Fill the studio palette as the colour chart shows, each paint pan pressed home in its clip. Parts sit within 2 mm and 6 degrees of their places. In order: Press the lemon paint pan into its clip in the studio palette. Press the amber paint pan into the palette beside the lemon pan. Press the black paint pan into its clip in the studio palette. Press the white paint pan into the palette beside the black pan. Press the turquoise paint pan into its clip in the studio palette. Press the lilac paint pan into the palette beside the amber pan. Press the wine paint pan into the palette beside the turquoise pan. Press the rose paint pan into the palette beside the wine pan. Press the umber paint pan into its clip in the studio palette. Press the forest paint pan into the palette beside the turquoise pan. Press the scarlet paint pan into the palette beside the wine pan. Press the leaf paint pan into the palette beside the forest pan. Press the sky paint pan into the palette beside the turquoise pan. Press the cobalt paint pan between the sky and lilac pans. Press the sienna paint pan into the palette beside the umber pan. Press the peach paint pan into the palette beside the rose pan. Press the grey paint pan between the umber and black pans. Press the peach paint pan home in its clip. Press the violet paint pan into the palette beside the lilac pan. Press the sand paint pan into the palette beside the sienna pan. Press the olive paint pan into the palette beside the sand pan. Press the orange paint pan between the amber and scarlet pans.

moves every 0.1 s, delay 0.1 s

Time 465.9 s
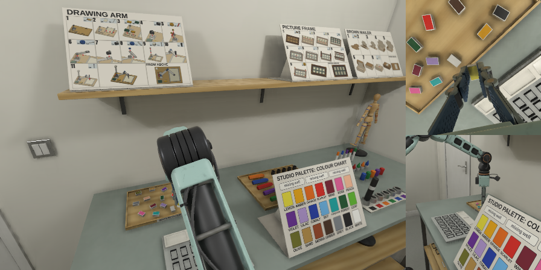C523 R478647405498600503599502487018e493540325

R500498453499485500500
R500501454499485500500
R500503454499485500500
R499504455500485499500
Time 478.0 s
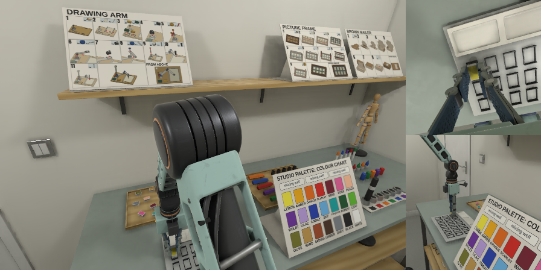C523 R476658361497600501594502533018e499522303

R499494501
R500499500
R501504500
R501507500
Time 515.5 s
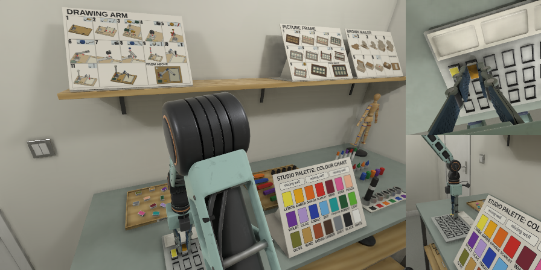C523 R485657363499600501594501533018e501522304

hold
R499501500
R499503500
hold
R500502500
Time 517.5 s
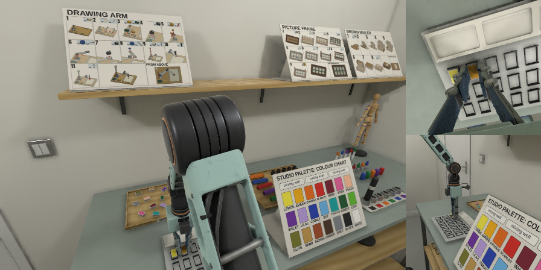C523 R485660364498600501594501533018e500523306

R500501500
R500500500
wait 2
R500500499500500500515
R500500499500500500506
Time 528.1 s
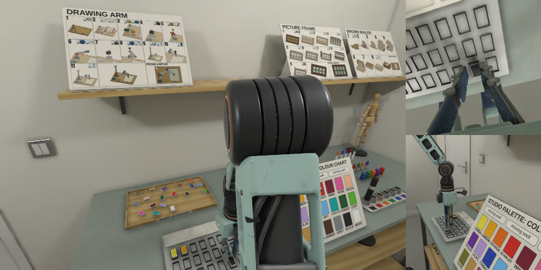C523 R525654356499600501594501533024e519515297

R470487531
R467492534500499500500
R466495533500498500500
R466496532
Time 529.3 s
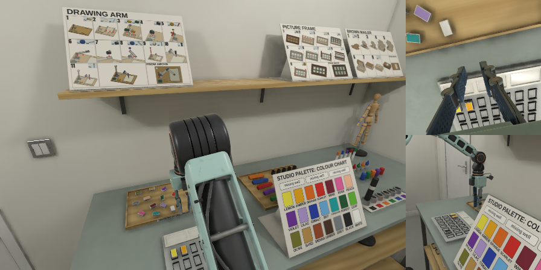C523 R482647399499600500592501540029e499533321

R468512531501499501500
R472518526501499501500
R479522520501499500500
R489519512
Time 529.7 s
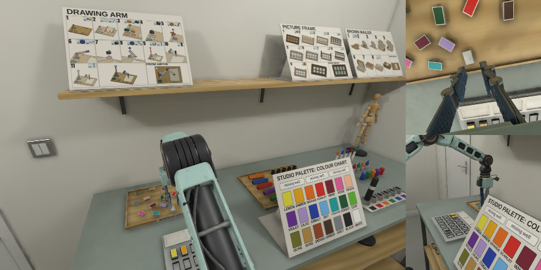C523 R469653412499600500591501541029e493548331

R497514505
R500510501
R500508501
R500507501
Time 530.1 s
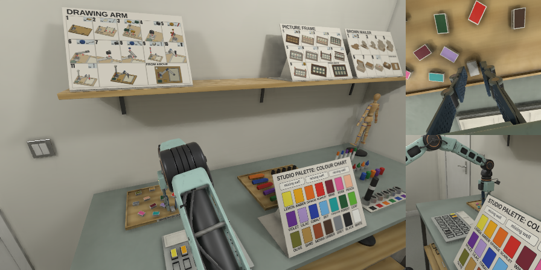C523 R467659414499600500591501542029e490554335

R500505500
R500503500
R500501500
hold
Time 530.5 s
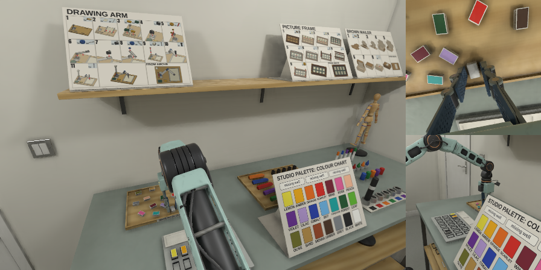C523 R467661414499600500591501542029e490555335

hold
R500500500500500500495
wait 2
R500499500
R500499500500500500488
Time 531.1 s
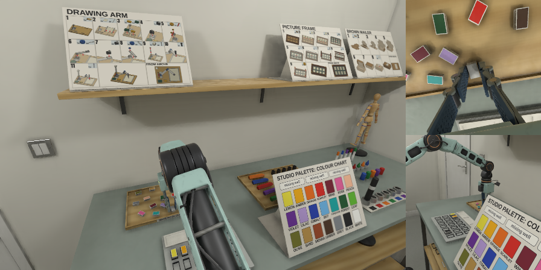C523 R467661414499600500591501542024e490555335

hold
hold
hold
hold
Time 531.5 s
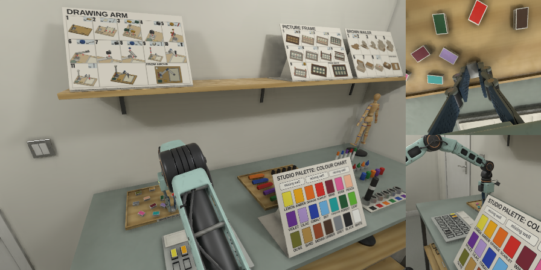C523 R467661414499600500591501542018e490555335

R500500500500500500490
hold
hold
R500495500
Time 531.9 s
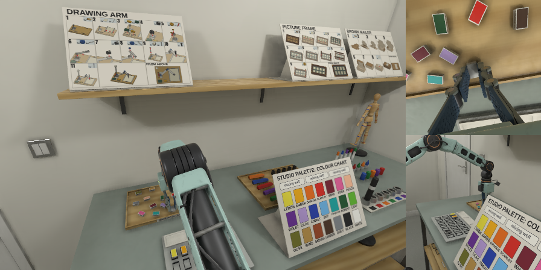C523 R467661414499600500591501542018e490555335

R502488498
R510481491
R520477484
R529479477500501500500
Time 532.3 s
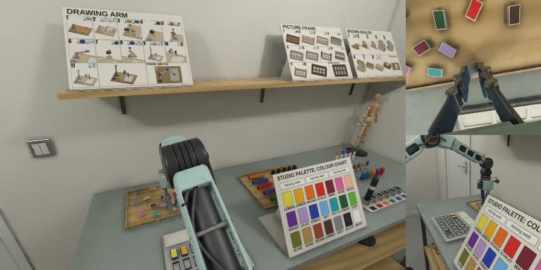C523 R470655411499600501591501542018e492551333

R534484472499502500500
R537489468499502500500
R539492467
R539494466499501499500
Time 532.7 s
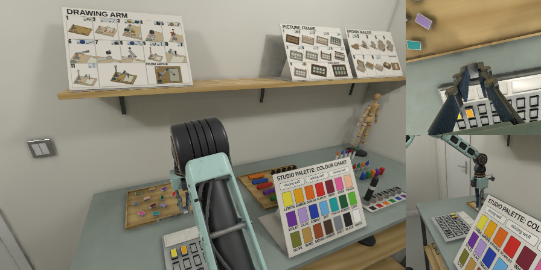C523 R485649399498600501592501539018e499535323

R538494467499502499500
R538495468
R538497468499502500500
R539498468
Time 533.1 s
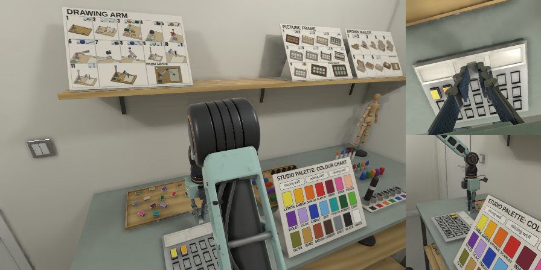C523 R502646384499600501593501538018e508525312

R538498468499501499500
R538500468499501499500
R538503469499502499500
R538506470
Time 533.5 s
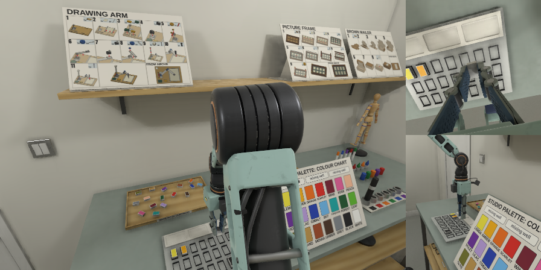C523 R519646370499600501593501535018e515518302

R537509471500502500500
R531515475
R525520479
R515519488
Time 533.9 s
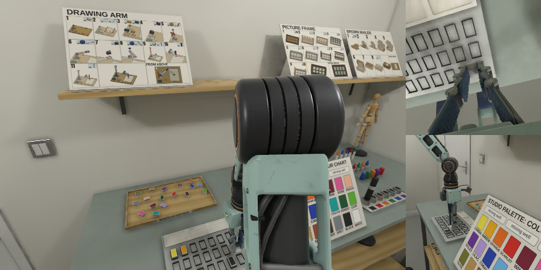C523 R534651358498600501594501533018e521515297

R506514496
R501508500
R500505500
R500503499
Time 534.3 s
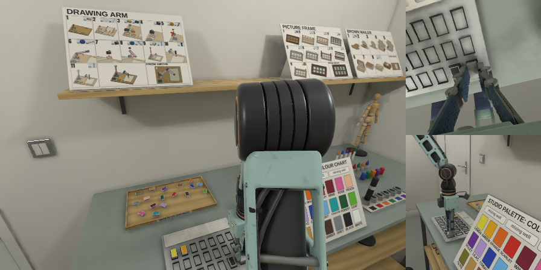C523 R536657356499600501594501533018e522517300

hold
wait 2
R500501500
hold
R500502500
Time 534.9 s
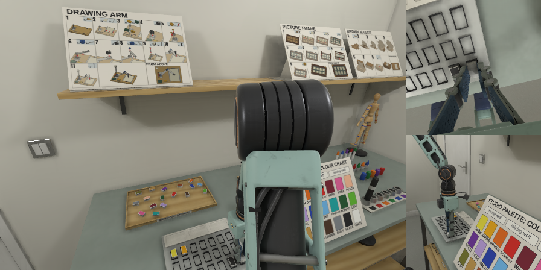C523 R536658356499600501594501533018e522517301

R500502500
R500503500
R500503500
R501502500
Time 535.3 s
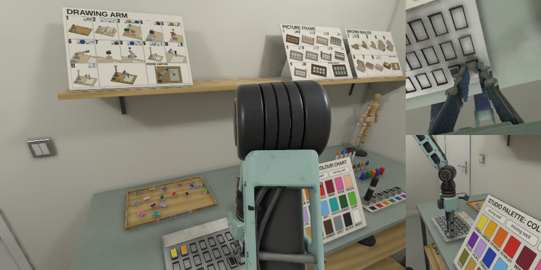C523 R536659356499600501594501533018e522517301

R501502501
R500503501
R500503500
R500503500
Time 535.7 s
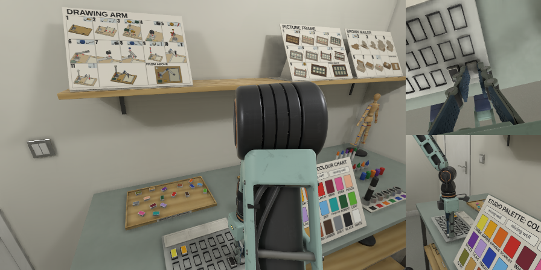C523 R537660356499600501594501533018e522518302

R500504500
R500505500
R500506500
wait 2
R500504500
R500503500
R500501500
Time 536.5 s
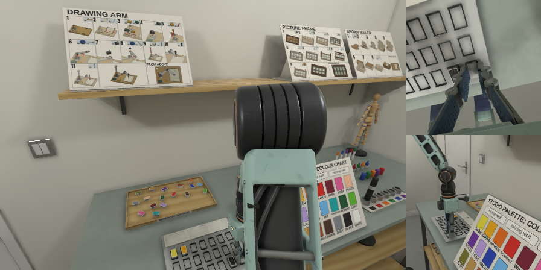C523 R537660356499600501594501533018e522518303

R500500500
hold
R500499501
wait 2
R500499500500500500514
R500499500500500500506
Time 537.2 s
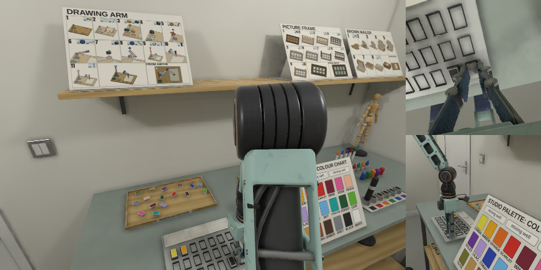C523 R537660356499600501594501533018e522518302

hold
R500500500
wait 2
R499494500
R497488502
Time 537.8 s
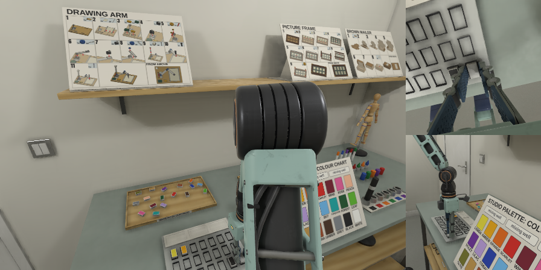C523 R537660356499600501594501533024e522518302

R488481508500495500500
R477478514500490500505
R467482519500486500500
R461488522500483500500
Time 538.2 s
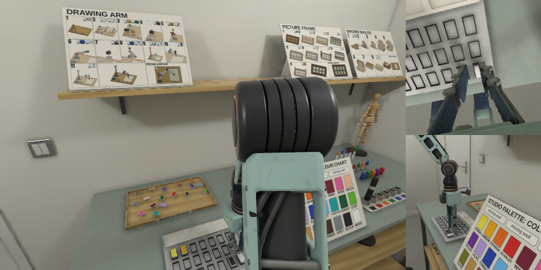C523 R531652359499600501592501540026e521516298

R458492525500482500500e484506511
R457494526500482500500
R457495525500482500500
R457496525500482500500
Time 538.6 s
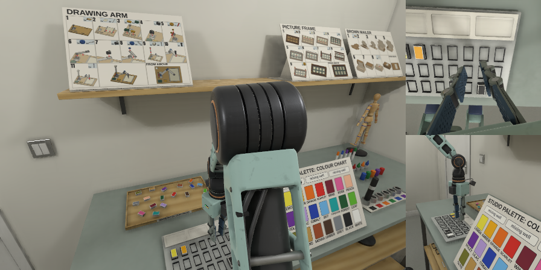C523 R513648370499600500578500563029e515518302

R457498525500482501500
R457499525500481501500
R457500524500481501500
R456500524501482501500
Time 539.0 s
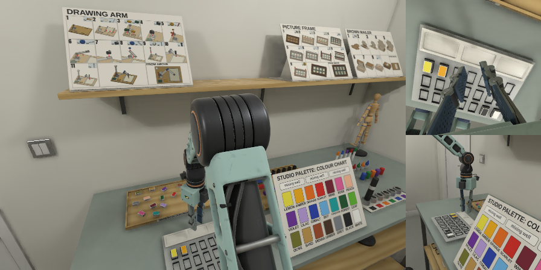C523 R493646381499600499557501582029e508523310

R458501525501482500500
R459501525500482500500
R457502525500482501500
R458504525501482501500
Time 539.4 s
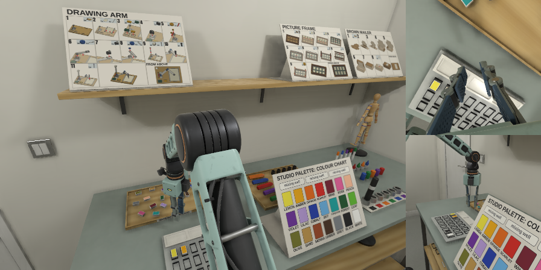C523 R474646392500600498532502595029e501531319

R459507524501482501500
R458511523500483501500
R463517520500486500500
R472521515501491500500
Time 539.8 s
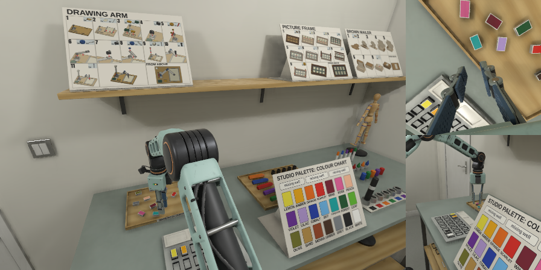C523 R455649403499600498505502600029e493545329

R484519508501496501500
R493515503
R499511502
R500509501
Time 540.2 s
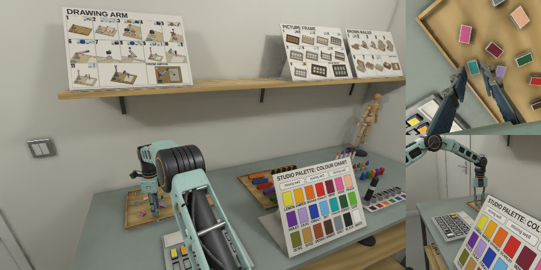C523 R446657407500600498496502600029e488555334

R501507500
R501505500
R500503500
R500501500
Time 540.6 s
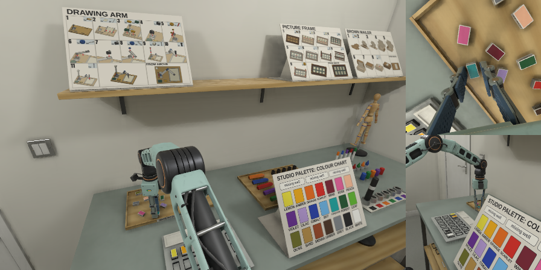C523 R446661407499600498497502600029e488556335

hold
hold
R500500500500500500483
hold
hold
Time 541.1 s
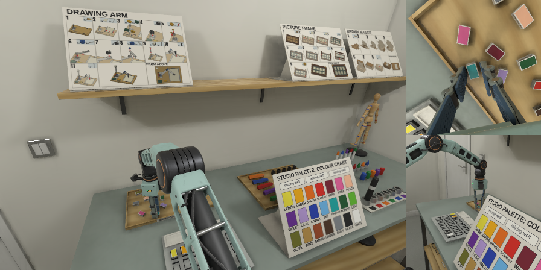C523 R446661407499600498497502600027e488556335

hold
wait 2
R500500500500500500490
hold
hold
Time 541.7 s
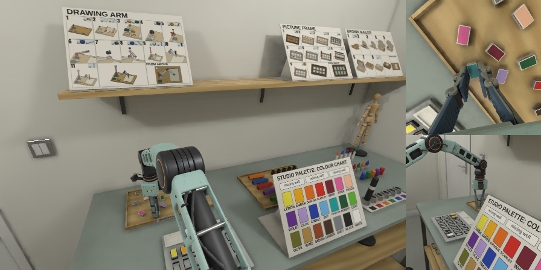C523 R446661407499600498497502600018e488556335

hold
hold
R500494500
R502488499
R509481494500505500500
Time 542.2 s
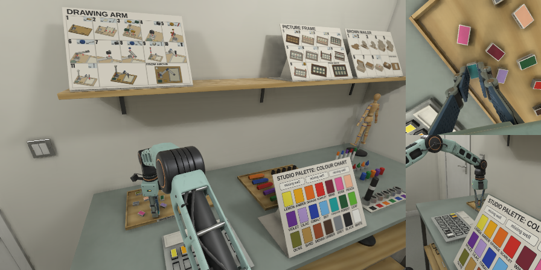C523 R446660407499600498497502600018e489555335

R517479488500511500500
R523480483500515500500
R528485479500517500500
R531490479500517500500
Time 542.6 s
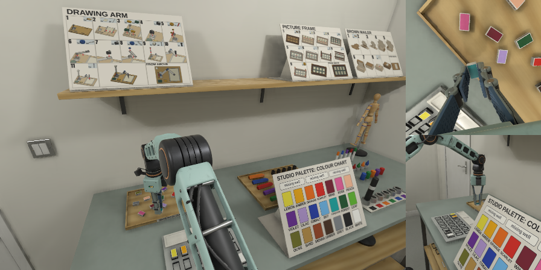C523 R453652402499600499511501599018e493545329

R533492478499518499500
R533494478499518499500
R532495478499518500500
R533495478499518500500
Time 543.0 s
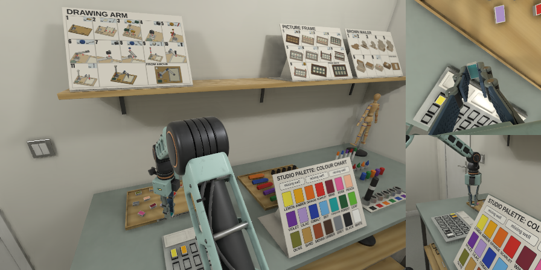C523 R468648393498600500537501593018e499533320

R533495478499518499500
R533496477499518499500
R533498477499518500500
R533499478500517500500
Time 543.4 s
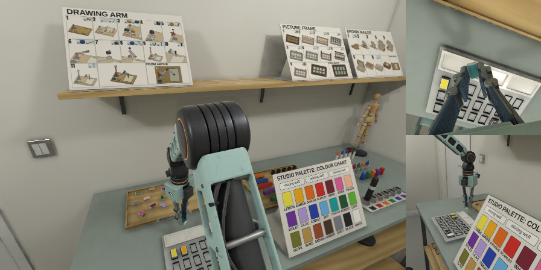C523 R483646383498600500561501579018e505525311

R533500479500517499500
R533502478499518499500
R533504478499518500500
R532505478499518500500
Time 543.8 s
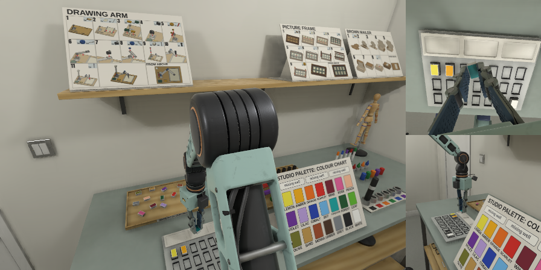C523 R498646373498600501580501560018e510519303

R532506478500517500500
R527513482500514499500
R521520486499510499500
R512520492499505500500
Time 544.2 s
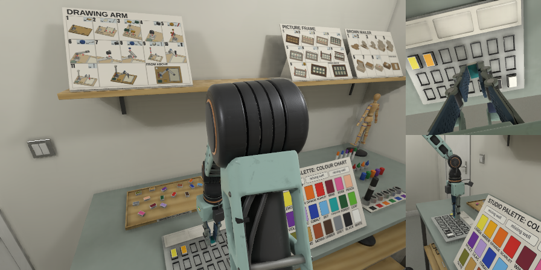C523 R512650364498600501593501538018e514517299

R505515496500502500500
R501510498
R499506500
hold
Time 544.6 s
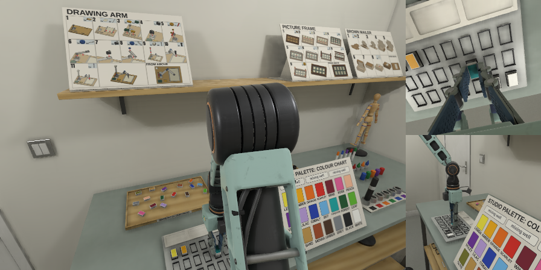C523 R515657361498600501594501533018e514518302

hold
R500500500
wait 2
R500501500
R500502500
R500502500
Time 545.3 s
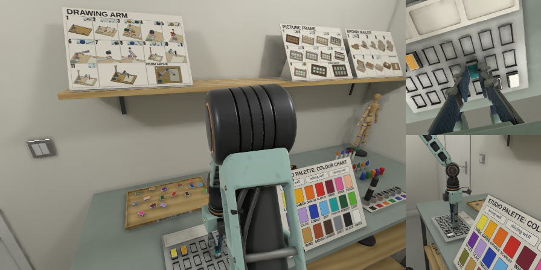C523 R515658361498600501594501533018e514518303

R501502500
R501502500
R500502500
R500502500
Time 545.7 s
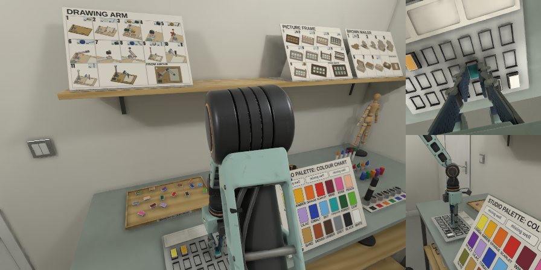C523 R515659361498600501594501533018e514519304

R500502500
R500502500
R500503500
R500504500
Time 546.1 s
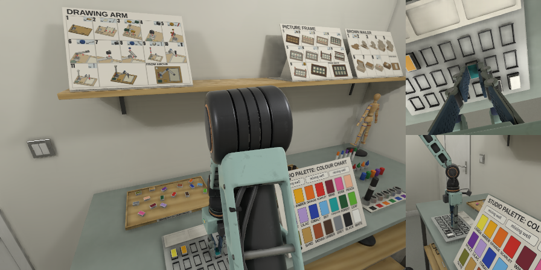C523 R515660361498600501594501533018e514519304

R500504500
R500505500
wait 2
R500504500
R500503500
R500501500
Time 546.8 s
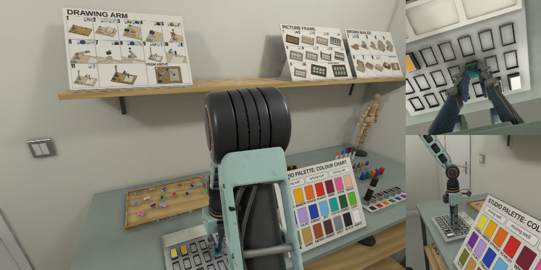C523 R515660361498600500594501533018e514519305

R500500500
hold
R500499500
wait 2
R500499500500500500514
R500499500500500500506
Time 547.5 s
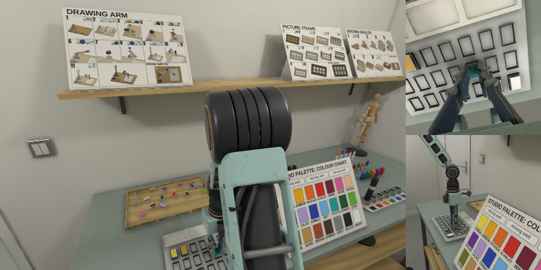C523 R515660361498600500594501533018e514519304

hold
hold
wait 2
R500494501
R498488502500499500500
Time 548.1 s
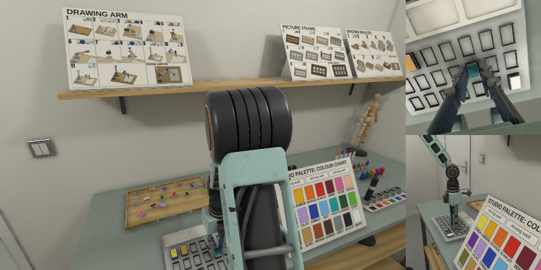C523 R515660361498600501594501533024e514519304

R492481508500496500500
R484478515500493500505
R475480524500490500500
R469486529500487500500e486507511
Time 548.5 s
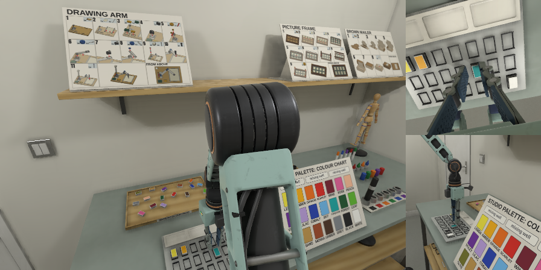C523 R512652365498600501592501538025e514518301

R467492531500487500500
R465494532500487500500
R466496532500487500500
R468498532500487500500
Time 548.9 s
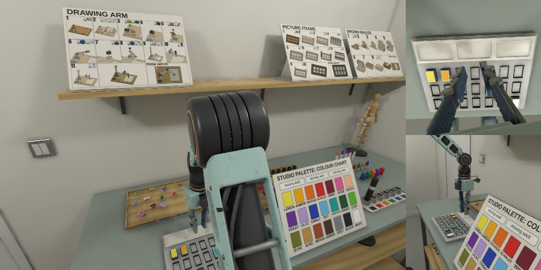C523 R497647379499600500583501556029e507522308

R468499532501487501500
R467499532501487501500
R465501531501487500500
R464502531501487500500
